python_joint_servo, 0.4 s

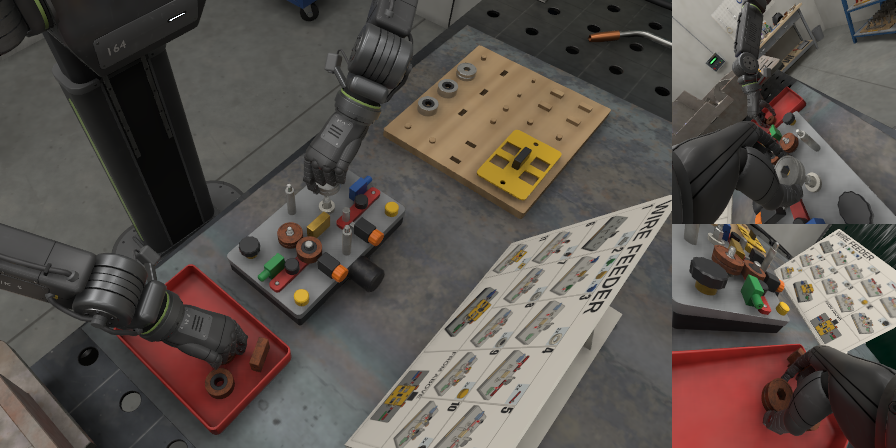R joints 99 54 -123 95 94 -26 -1, 563 -235 23, 0 0 -100, 78 63 0, 26, tips 12 13 104, 13 66 105, 5 38 53, -8 36 47, -18 35 43. L joints 101 34 -108 95 120 -46 -38, 507 32 123, 0 0 -100, -6 100 0, 20, tips 12 -16 104, 13 -61 105, 5 -38 53, -9 -36 47, -18 -35 43. Torso joints 706. Base. Camera 905 -339 778, -41 40 -82, 70 71 0
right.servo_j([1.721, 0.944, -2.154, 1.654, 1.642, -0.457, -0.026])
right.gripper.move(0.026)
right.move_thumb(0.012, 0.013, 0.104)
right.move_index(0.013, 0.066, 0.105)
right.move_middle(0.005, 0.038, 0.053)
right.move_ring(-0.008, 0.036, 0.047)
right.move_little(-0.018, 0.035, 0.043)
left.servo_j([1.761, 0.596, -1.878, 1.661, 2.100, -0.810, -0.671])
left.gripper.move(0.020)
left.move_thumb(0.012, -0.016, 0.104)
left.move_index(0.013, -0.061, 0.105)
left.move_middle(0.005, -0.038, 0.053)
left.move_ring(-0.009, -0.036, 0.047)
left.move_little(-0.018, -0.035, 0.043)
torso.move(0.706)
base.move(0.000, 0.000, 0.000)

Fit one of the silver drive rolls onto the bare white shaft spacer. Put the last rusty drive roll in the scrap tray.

right.servo_j([1.721, 0.944, -2.154, 1.654, 1.642, -0.457, -0.024])
right.gripper.move(0.030)
right.move_thumb(0.013, 0.010, 0.104)
right.move_index(0.013, 0.067, 0.105)
right.move_middle(0.005, 0.037, 0.059)
right.move_ring(-0.008, 0.033, 0.052)
right.move_little(-0.018, 0.033, 0.046)
left.servo_j([1.753, 0.593, -1.878, 1.660, 2.094, -0.801, -0.672])
left.gripper.move(0.006)
left.move_thumb(0.013, -0.034, 0.100)
left.move_index(0.015, -0.044, 0.101)
left.move_little(-0.018, -0.035, 0.042)
